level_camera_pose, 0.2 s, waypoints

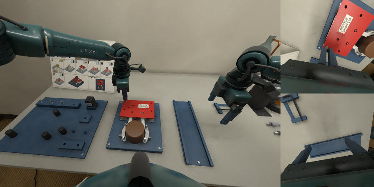R 311 342 287, 0 100 0, -9 0 -100, 110. L -72 365 385, 0 100 0, 9 0 -100, 8. Base. Head 0 42. Camera 1279, 0 67 74, 100 0 0
R578585322500600500491500400110 L482591346500600500509500400008 B500500500 E500500

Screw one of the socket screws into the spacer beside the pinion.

L482592346500600500509500400000 E499500
